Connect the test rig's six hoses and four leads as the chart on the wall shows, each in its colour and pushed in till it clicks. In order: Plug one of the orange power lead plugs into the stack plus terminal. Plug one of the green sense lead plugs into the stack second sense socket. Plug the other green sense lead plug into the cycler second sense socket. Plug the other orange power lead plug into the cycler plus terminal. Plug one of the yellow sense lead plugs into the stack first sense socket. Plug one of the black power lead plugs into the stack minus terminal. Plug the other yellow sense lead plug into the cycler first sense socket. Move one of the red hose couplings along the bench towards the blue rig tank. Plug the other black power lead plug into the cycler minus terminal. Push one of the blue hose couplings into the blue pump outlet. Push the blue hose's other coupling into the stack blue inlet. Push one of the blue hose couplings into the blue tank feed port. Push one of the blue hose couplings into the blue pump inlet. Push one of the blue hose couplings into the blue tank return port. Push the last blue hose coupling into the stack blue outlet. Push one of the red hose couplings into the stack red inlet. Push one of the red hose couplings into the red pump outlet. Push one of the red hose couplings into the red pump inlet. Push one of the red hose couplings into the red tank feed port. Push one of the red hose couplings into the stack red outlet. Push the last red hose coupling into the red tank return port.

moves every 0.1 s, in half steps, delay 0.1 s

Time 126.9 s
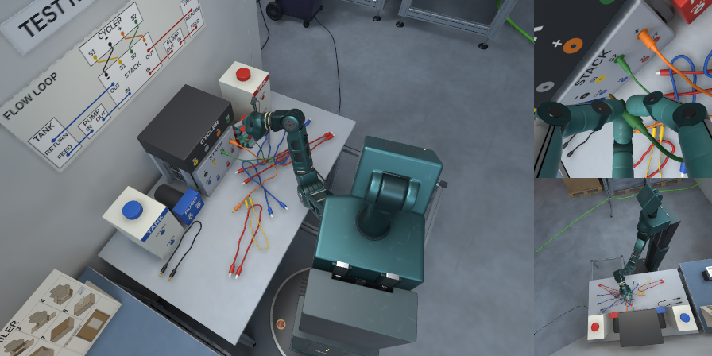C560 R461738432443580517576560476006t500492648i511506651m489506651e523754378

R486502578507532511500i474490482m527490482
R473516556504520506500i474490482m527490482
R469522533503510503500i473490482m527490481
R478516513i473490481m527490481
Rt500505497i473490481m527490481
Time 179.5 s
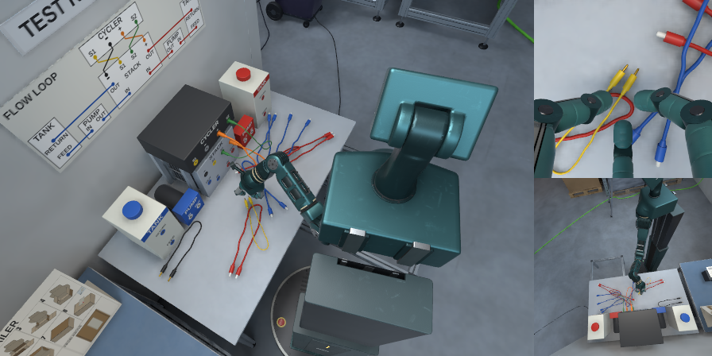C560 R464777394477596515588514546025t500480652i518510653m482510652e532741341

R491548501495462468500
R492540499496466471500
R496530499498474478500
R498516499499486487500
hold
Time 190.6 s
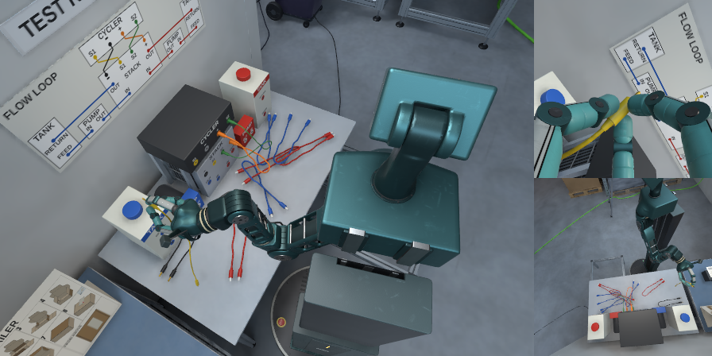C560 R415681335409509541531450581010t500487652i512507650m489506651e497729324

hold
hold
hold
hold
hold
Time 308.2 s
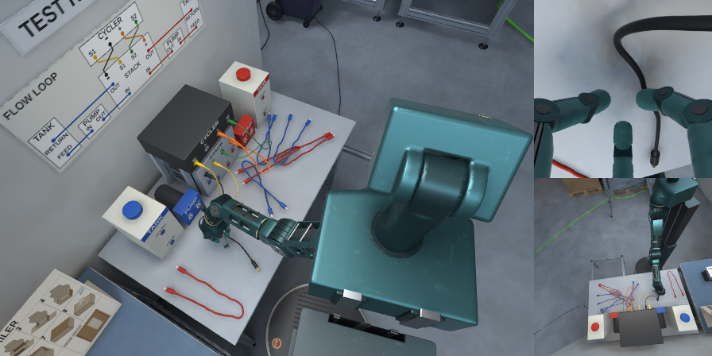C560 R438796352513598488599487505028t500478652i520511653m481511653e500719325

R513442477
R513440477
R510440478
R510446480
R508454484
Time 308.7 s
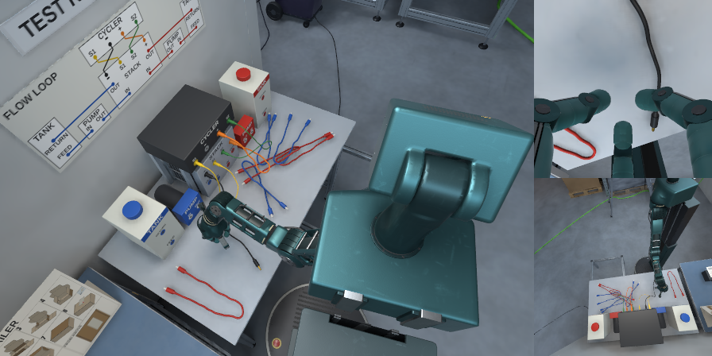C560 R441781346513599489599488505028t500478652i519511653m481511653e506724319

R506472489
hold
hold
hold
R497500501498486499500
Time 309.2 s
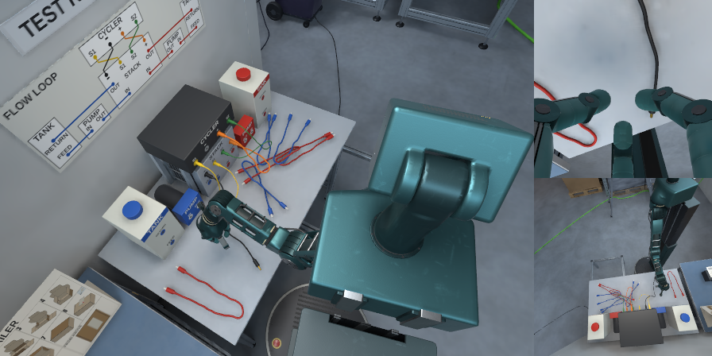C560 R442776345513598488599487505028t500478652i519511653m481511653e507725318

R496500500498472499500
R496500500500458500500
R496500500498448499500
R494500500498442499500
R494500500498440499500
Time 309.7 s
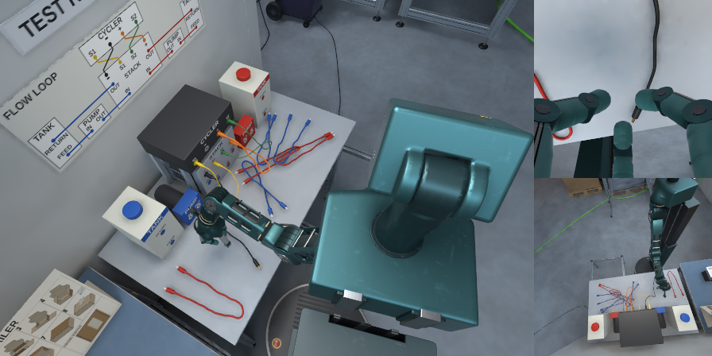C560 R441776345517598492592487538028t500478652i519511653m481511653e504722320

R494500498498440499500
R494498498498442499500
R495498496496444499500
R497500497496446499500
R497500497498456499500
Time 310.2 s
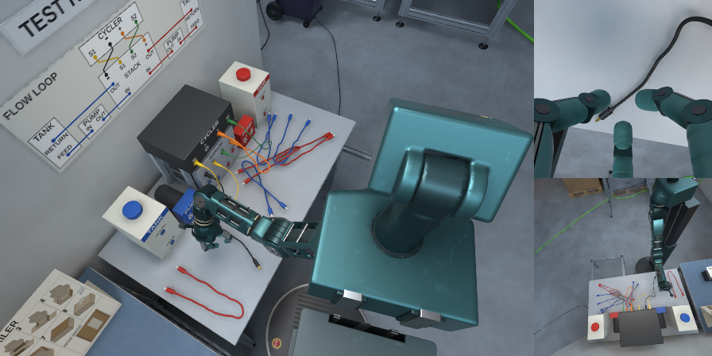C560 R440776344520598501560487579028t500478652i519511653m481511653e496717324

R498500499500468500500
R500500500500482500500
hold
hold
R500500500
hold
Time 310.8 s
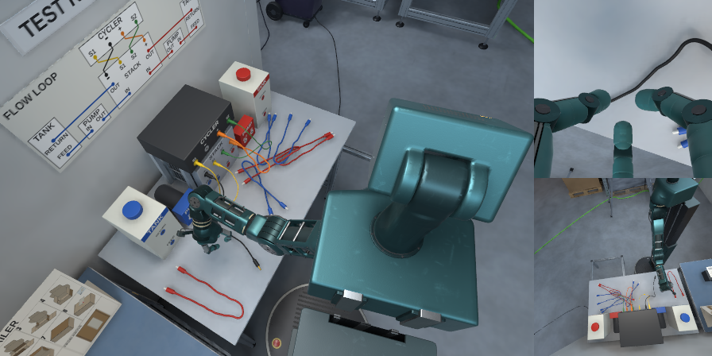C560 R439776344520598504542488590028t500478652i519511653m481511653e493714325

R499500497 B501500500
R498500493 B503500500
R499500491 B504500500
R498500493 B505500500
R497500490 B506500500
R496498488 B507500500
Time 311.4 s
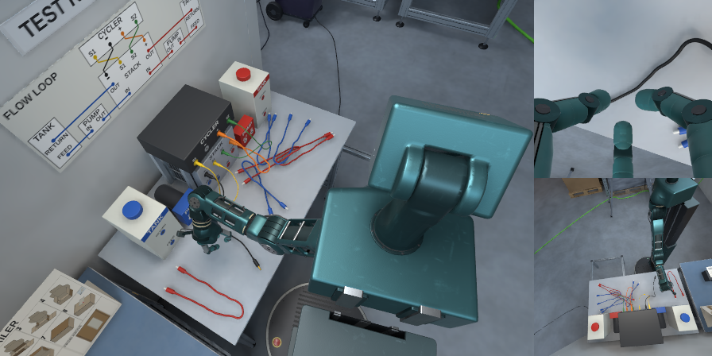C560 R439776344520598504542488590028t500478652i519511653m481511653e493714326

R497500486 B507500500
R497500484 B508500500
R496500482 B509500500
R494500481 B511500500
R495500479 B511500500
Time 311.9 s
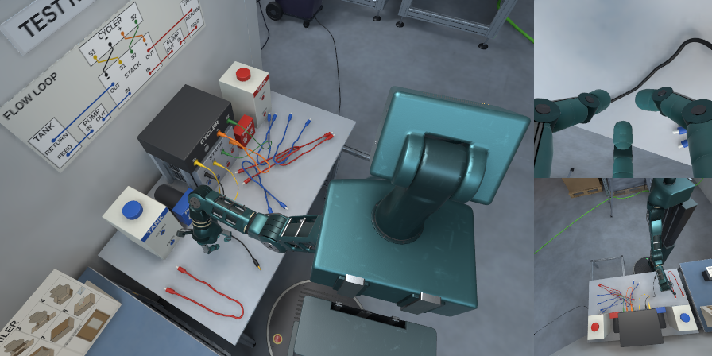C560 R439776344520598504542487590028t500478652i519511653m481511653e494715327

R495500479 B512500500
R494500476 B513500500
R493500474 B514500500
R493500472 B514500500
R493500472 B515500500
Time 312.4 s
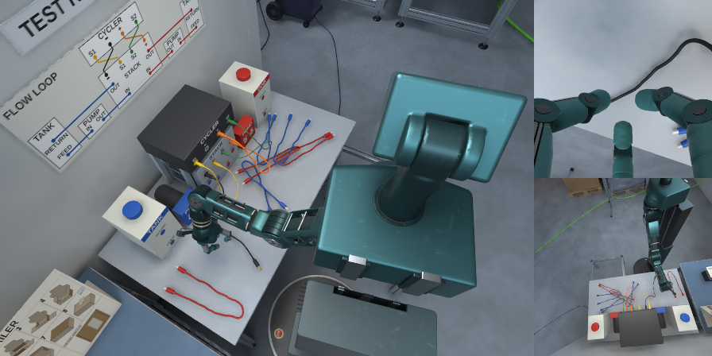C560 R439776344520598504542487590028t500478652i519511653m481511653e496716331

R491500471 B515500500
R491500471 B516500500
R492500469 B516500500
R493500467 B517500501
R493500467 B517500501
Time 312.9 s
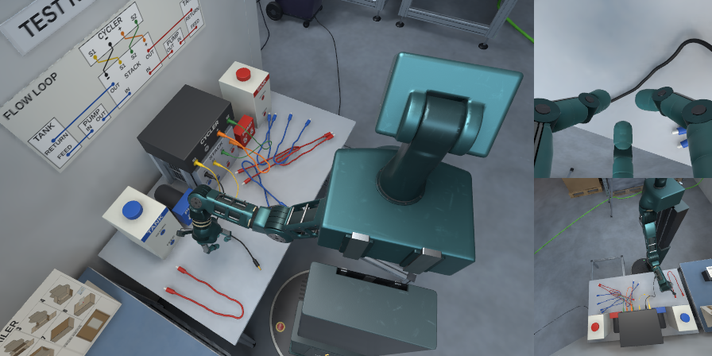C560 R439776344520598505542487590028t500478652i519511653m481511653e497717335

R491500467 B517500500
R491498467 B517500500
R492500465 B518500500
R494500466 B518500500
R493500467 B518500500
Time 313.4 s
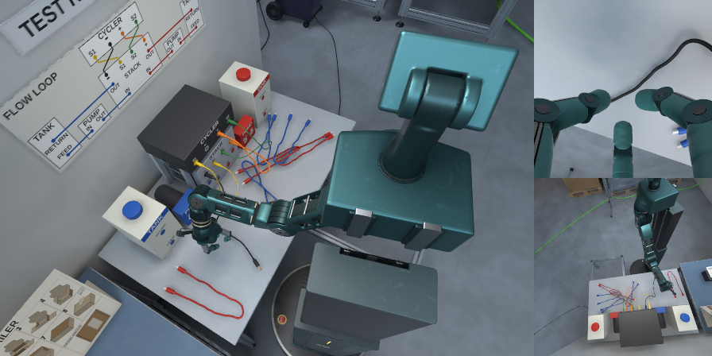C560 R439776344520598505542487590028t500478652i519511653m481511653e499717340

R491500467 B518500500
R491500467 B518500500
R491500467 B518500500
R491498467 B517500500
R491498467 B517500500
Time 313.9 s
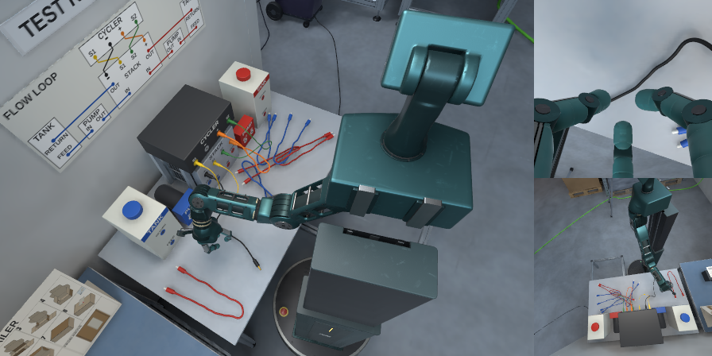C560 R439776345520598504542487590028t500478652i519511653m481511653e500717345

R493500467 B517500500
R492500469 B517500500
R491500471 B516500501
R491500471 B515500501
R493500472 B514500500
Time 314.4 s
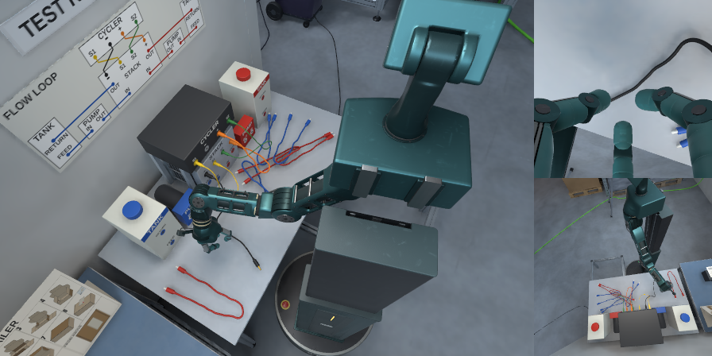C560 R439776345520598504542487590028t500478652i519511653m481511653e501717350

R493500474 B514500500
R493500474 B514500500
R494500476 B513500500
R495500479 B512500500
R495500479 B511500500
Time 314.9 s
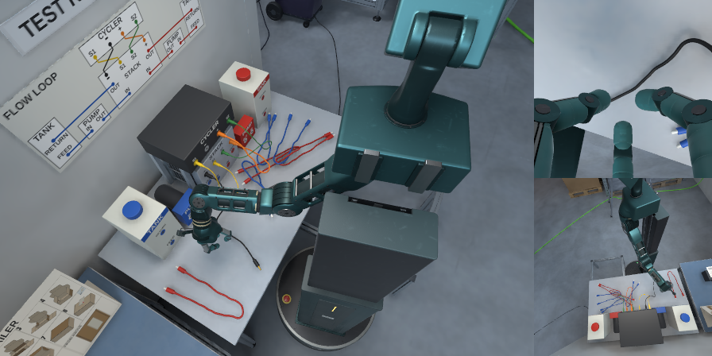C560 R439776345520598504542487590028t500478652i519511653m481511653e501716354

R495500479 B510500500
R496500482 B510500500
R496500483 B509500500
R497498486 B508500500
R498498489 B506500500
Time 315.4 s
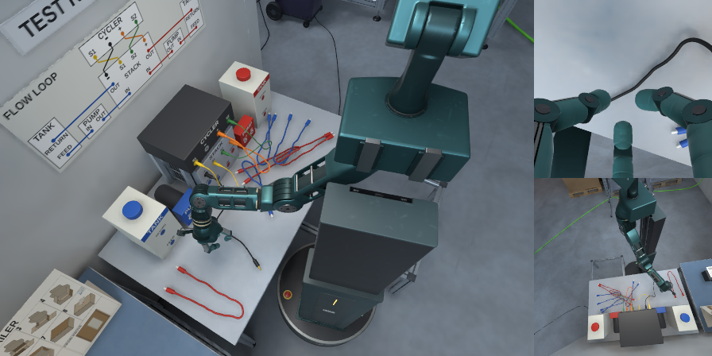C560 R439776345520598504542487590028t500478652i519511653m481511653e501715357

R498500489 B505500500
R498500489 B505500500
R497500490 B504500500
B503500500
hold
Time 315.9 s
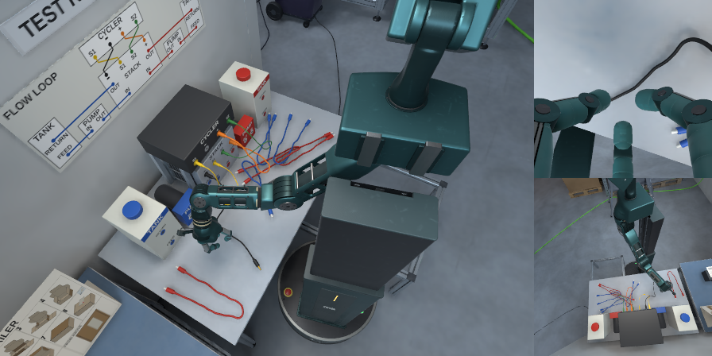C560 R439776345520598504542487590028t500478652i519511653m481511653e501714359

hold
R501500498
hold
hold
hold
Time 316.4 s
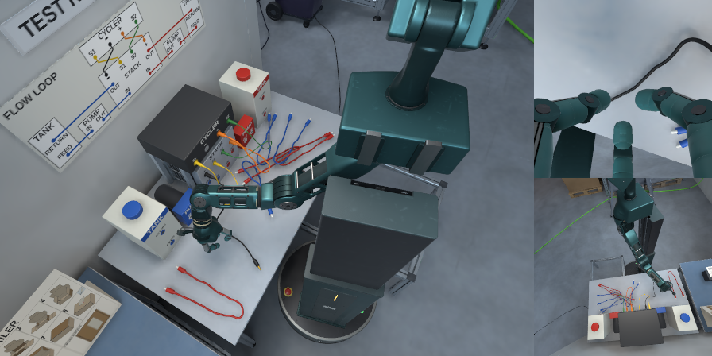C560 R439776345520598504542488590028t500478652i519511653m481511653e502714359

R512504496497488503500
R523510489495472507500
R537516482491458512500
R544520478489450513500
R549522478485446512500
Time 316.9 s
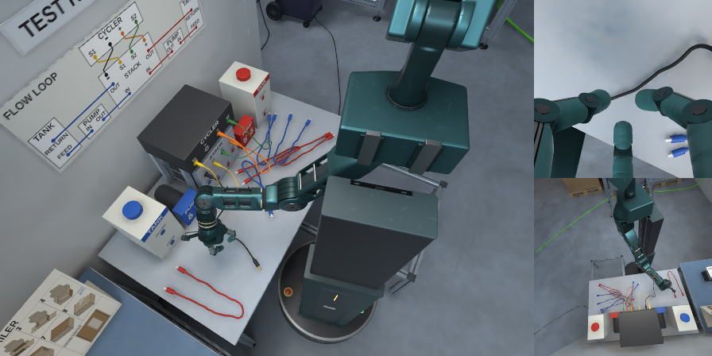C560 R443778343514599504526492596028t500478652i519511653m481511653e506718358

R547522477484444509500
R547524477483442506500
R547522477482444504500
R547522477482446502500
R544520478483448500500
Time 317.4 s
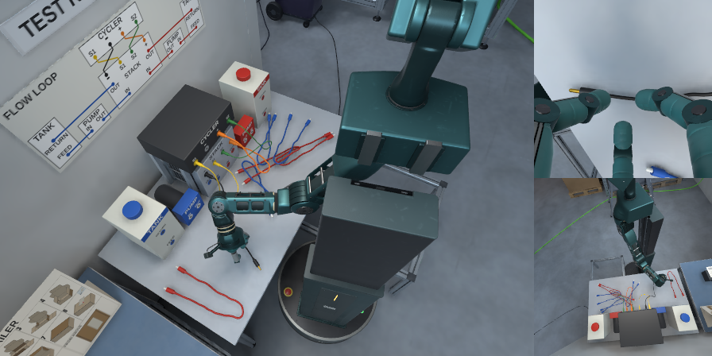C560 R456784337506600494476507597028t500478652i519511653m481511653e514723358

R536518484485458499500
R524512488490470498500
R514506492494484498500
hold
hold
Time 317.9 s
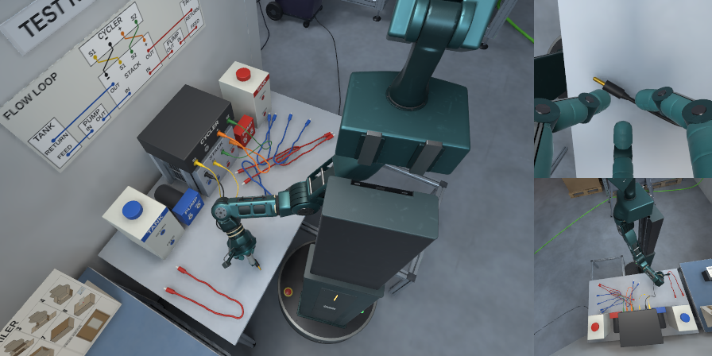C560 R464788332509599486446517582028t500478652i519511653m481511653e514723358

R500500500500500500500
hold
R502502501
R508514501
R517530500
R524542498
R525546496
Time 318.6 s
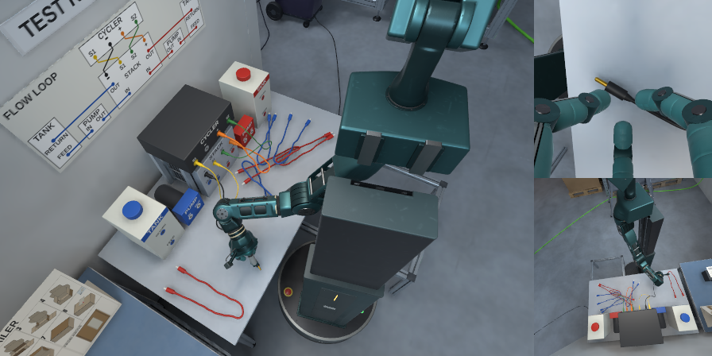C560 R466791332510598485446518582028t500478652i519511653m481511653e515723358

R518544498
R511540500
R504536500
R500530500
R500516500
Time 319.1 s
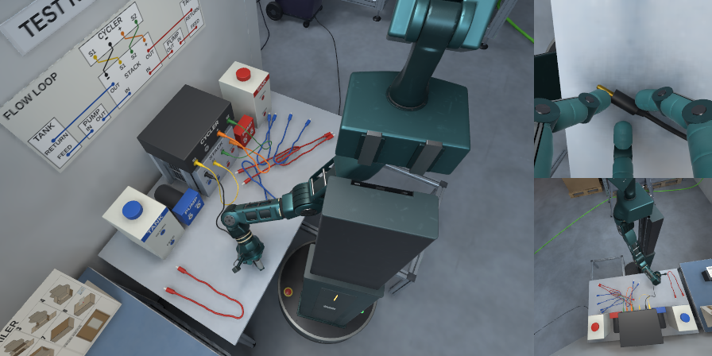C560 R470802332510598485445518582028t500478652i519511653m481511653e516724357

R500506500i497498500m503498500
R502506501i496498500m504498500
R500508500497500497500
R500508500495500496500i496498500m504498500
R502508501497500497500i497498500
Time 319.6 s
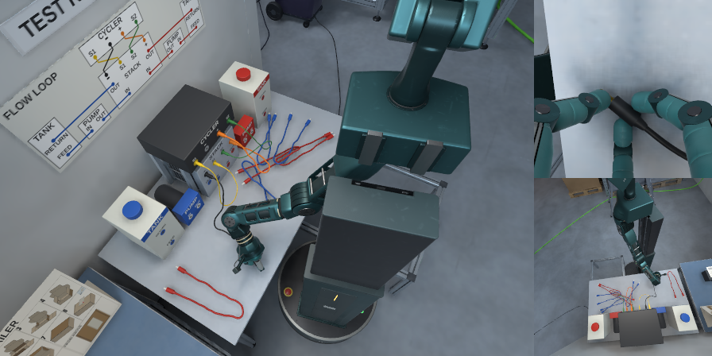C560 R470804332510598484445518582022t500478652i515509652m485509652e514723357

R502508501499500497500t500501500i499500500m501500500
R504508501499502497500t500505498i495497498m504498498
R504504501499514497500t500507497i493496496m507496496
R502500501499528497500
R502492501498542499500
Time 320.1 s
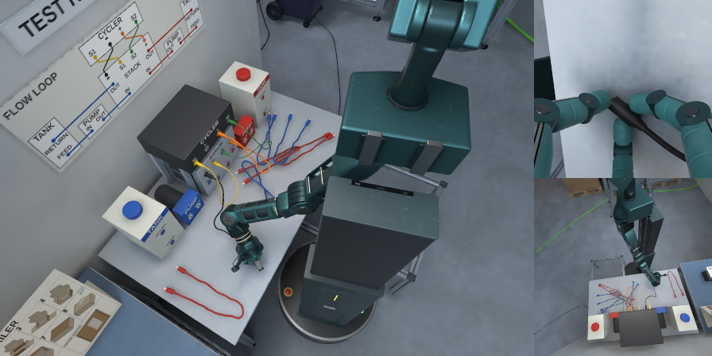C560 R469804332511598482449521583019t500479652i513508651m486508651e513723358

R500486500498552499500
R503486499496556499500
R500490500494556500500
R499494502493556502500
R499498502493556502500
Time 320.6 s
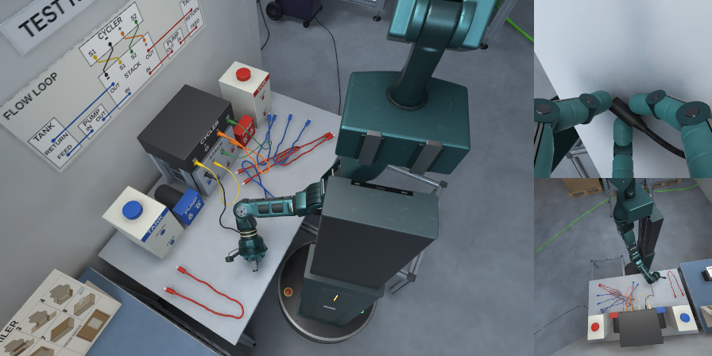C560 R469801332503597476490524597018t500479652i513508651m486508651e529729360

R499500502493556502500
R500500500493554502500
R502500501492554504500
R502500501492554505500
R502504501488552510500
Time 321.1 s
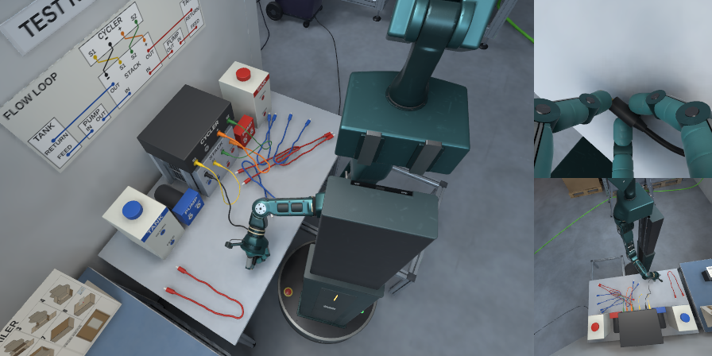C560 R469801332489595472538530587018t500479652i513508651m486508651e545733360

R502508501481544516500
R507516505472526524500
R508520507463510531500
R505514508458502538500
R502506507460500539500
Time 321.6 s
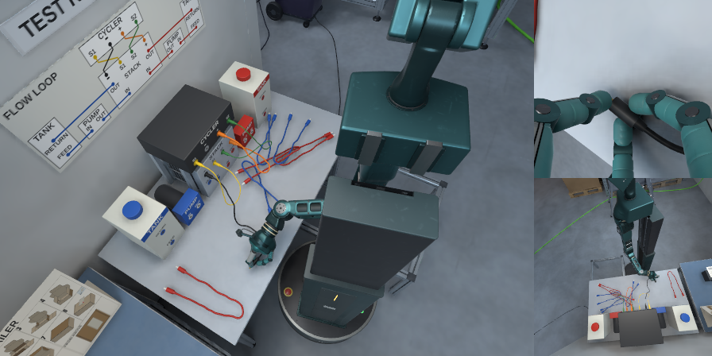C560 R469804332465584459555554563018t500479652i513508651m487508651e557734359

R500506506467500531500i494497498m506497498
R500504504475500523500
R499502502485500512500
hold
Rt500501500i494497497
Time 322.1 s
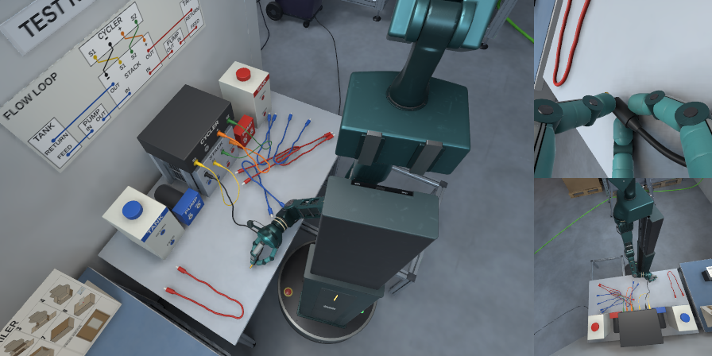C560 R469804334446559440539581544014t500483650i513507651m487507651e547733362

hold
hold
hold
hold
hold
hold
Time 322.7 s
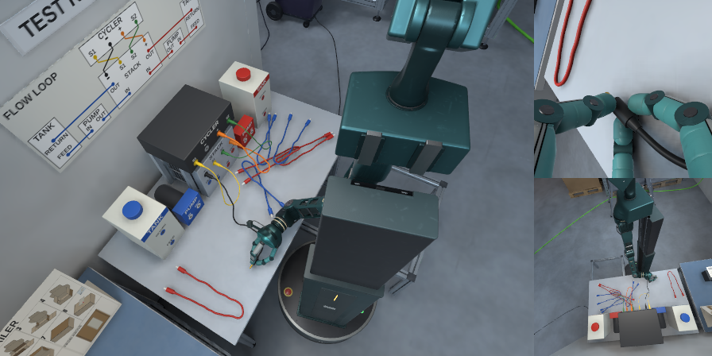C560 R469804333447559439539581544014t500484650i512507651m487507651e547733362

hold
Rm506497497
hold
Ri494497497
Ri494497497
Ri494497497
Ri494497497
Ri494497497m506497497
Ri494497497m506497497
Ri494497497m506497497
Ri494497497m506497497
Ri494498497m506497497
Rm506497497
Ri494498497m506497497
Ri494498497m506498497
Ri494498497
Ri494498497m506498497
Ri494498497m506498497
Rm506498498
Ri494498498m506498498
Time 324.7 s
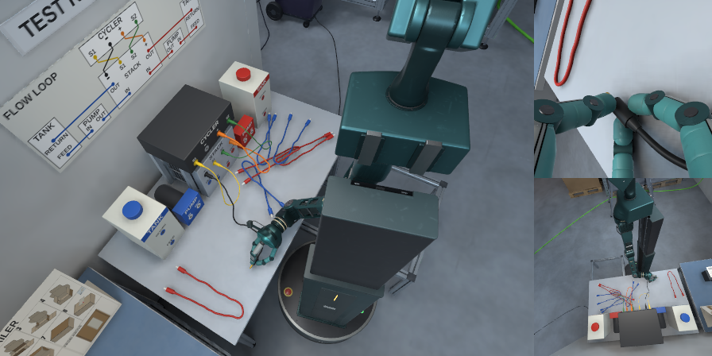C560 R469804333447559439539581544014t500484650i513507651m487507651e547733362

Rm506498498
Ri494498497m506498497
R501494498t500506497i488494493m512494493
R501478498t500513493i479489486m520489486
R500462500t500514492i477488484m523488484
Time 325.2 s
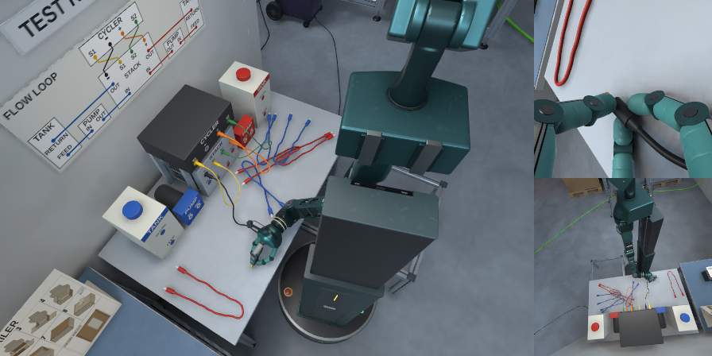C560 R469803333447559439539581544013t500484650i512507651m488507651e547733362

R500452500i477488484m523488484
R500454500t500511494i477488484m523488484
R500462500i477489484m523488484
R500476500i477489484m523488484
Ri477489484m523488484
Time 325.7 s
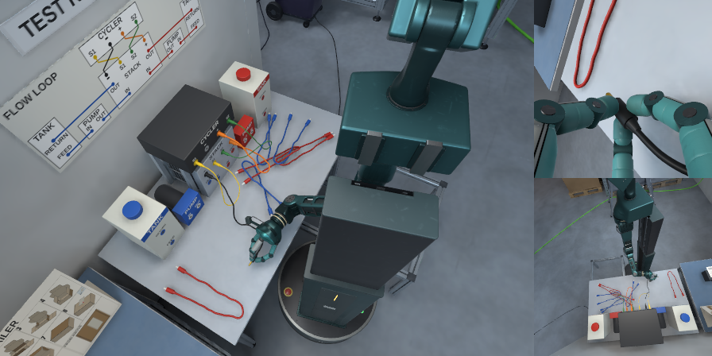C560 R469793333447559439539581545010t500487649i511507650m488507650e557734359

R500498500i477489484m523488484
Ri477489484m523488484
Ri477489484m523488484
Ri477489484m524489484
R501500503i477490484m524489484 B499500500
R502500507i477490484m524489484 B498500500
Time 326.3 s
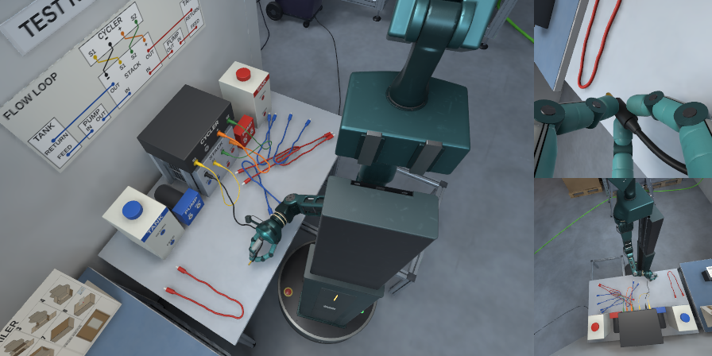C560 R469791333447559439539581544010t500487649i511506650m488507650e558734358

R502500507i477490484m524489484 B496500500
R502500507t500511495i477490485m524489484 B495500500
R503500510i477490485m524489484 B494500500
R503500514i477490485m524489484 B493500500
R504500517i477490484m524489484 B491500500
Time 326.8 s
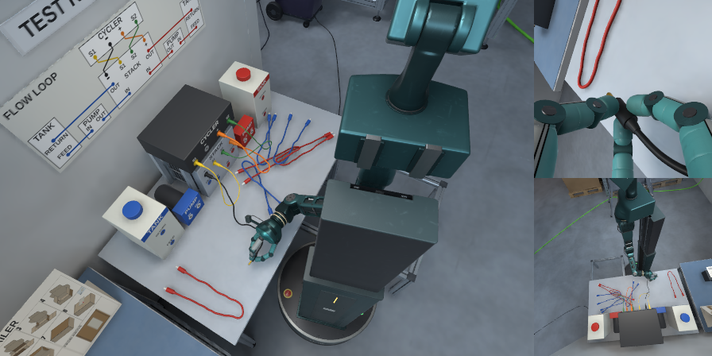C560 R469791333447559439539581544010t500487649i511506650m488507650e557734356

R506500519i476490484m524489484 B490500500
R505500521i476491485m524489484 B489500500
R505500521i476491485m524489484 B489500500
R504500523i476491485m524489484 B488500500
R505500525i476491484m524489484 B487500500
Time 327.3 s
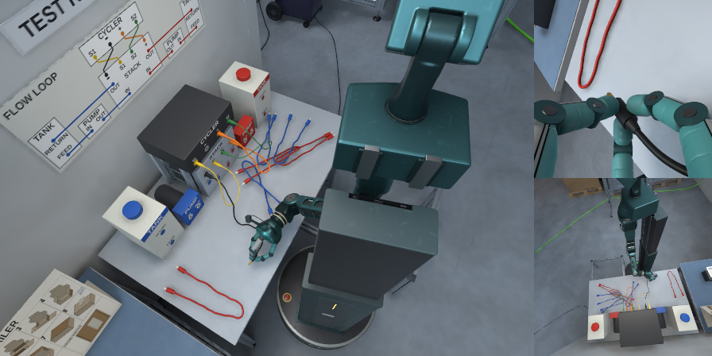C560 R469791333447559439539581544010t500487649i511506650m488507650e555734351

R507500528i476491484m525490484 B485500500
R507500528i476491484m525490484 B485500500
R509500529i476491484m525490484 B484500500
R509500529i476491484m525490484 B484500500
R508500531i476491484m525490483 B484500500
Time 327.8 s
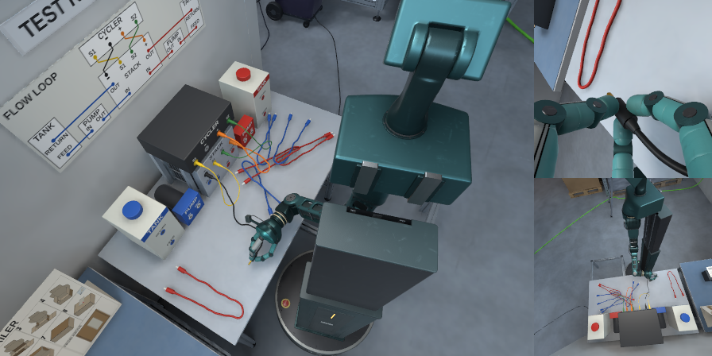C560 R469791333446559439539581544010t500487649i511506650m488507650e551734345

R507500533i476492484m525490483 B483500499
R508500535i476492484m525490483 B482500499
R509500533t500510494i476492484m525490483 B482500500
R510500531i476492484m525490483 B483500500
R509500533i476492484m525490483 B483500500
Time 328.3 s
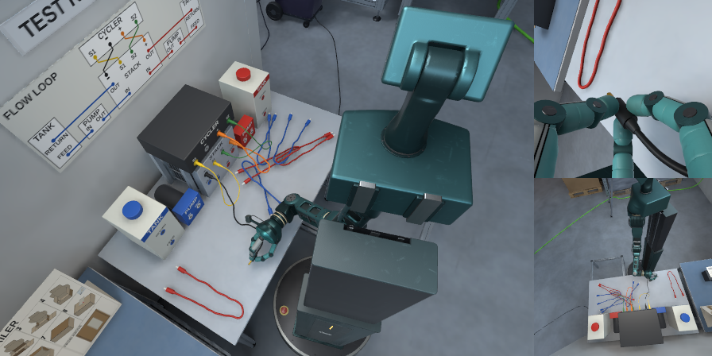C560 R469791333446559439539581544010t500487649i511506650m488507650e546734339

R508500535i476492484m525490483 B483500500
R508500535t500510495i476492484m525490483 B482500500
R507500533i475492484m525490483 B483500500
R509500529i475492484m526490483 B483500500
R508500531i475492484m526490483 B484500500
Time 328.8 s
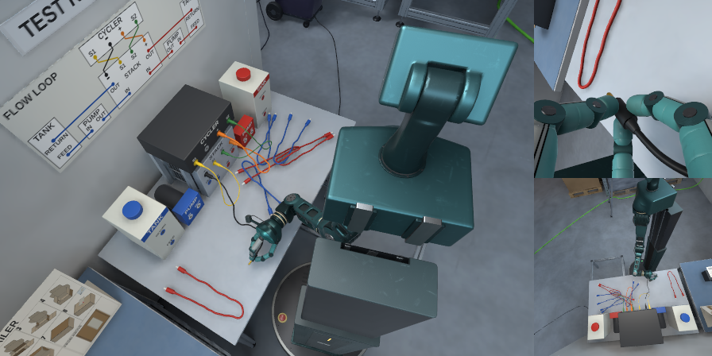C560 R469791333446559439539581544010t500486649i511506650m488507650e541733335

R508500531i475492484m526490483 B484500500
R508500531i475492484m526490483 B485500500
R508500531i475492484m526490483 B485500500
R507500526i475492484m526490483 B486500500
R506500524i475492484m526490483 B487500500
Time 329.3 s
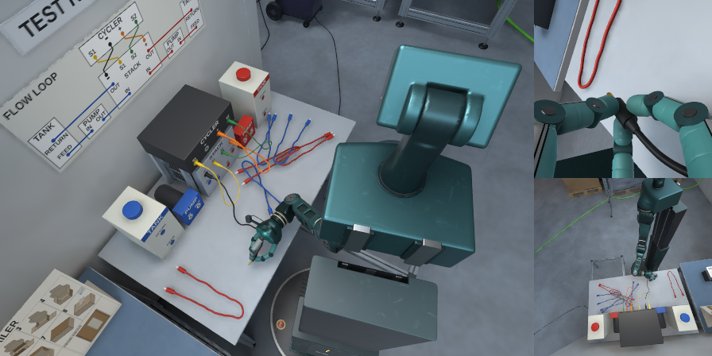C560 R469791333446559439539581544010t500486649i511506650m488507650e537732332

R505500521i475492484m526490482 B488500500
R505500521t500509495i475492484m526490482 B489500500
R505500521i475492484m526490482 B490500500
R504500517i475492484m526490482 B491500500
R503500516i475493484m526490482 B492500500
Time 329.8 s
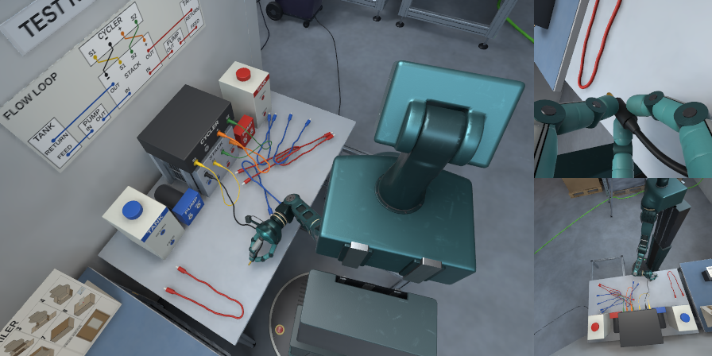C560 R469791333446559439539581544010t500486649i511506650m488507650e534731331

R504500512i475493484m526490482 B493500500
R505500510i475493484m526490482 B495500500
R504500508i475493484m526490482 B496500500
R502500507i475493484m526490482 B497500500
R500500504i475493484m526490482
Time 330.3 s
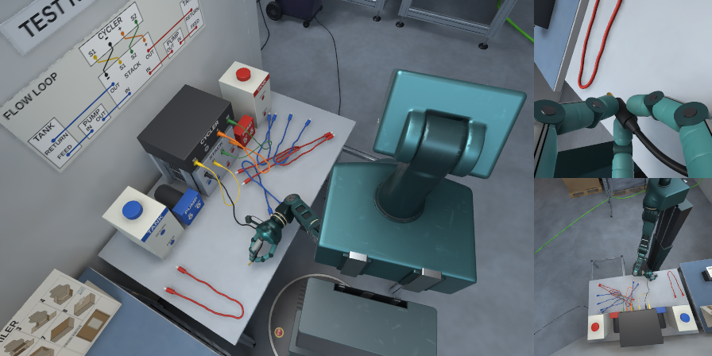C560 R469791333447559439539581544010t500486649i511506650m488507650e532731330

R499500502i475493484m526490482
Ri475493484m526490482
Ri474493484m527490483
Rt500509496i474493484m527490482
Ri474493484m526490483
Ri474493484m526491483
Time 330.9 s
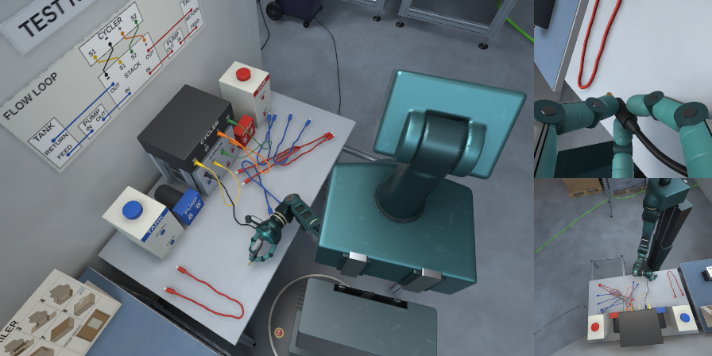C560 R469791333447559439539581544010t500486649i511506650m488507650e532730331

Ri474493484m527490482
Ri474493484m527490482
Ri474493484m527490482
Ri474493484m526491482
R500498500i474493484m526491482
R502482505500504500500i474493484m527491482
R504460512500508500500i474493484m527491483
R506434519500514500500i474493484m526491483
R507410526502518501500i474493484m526491483
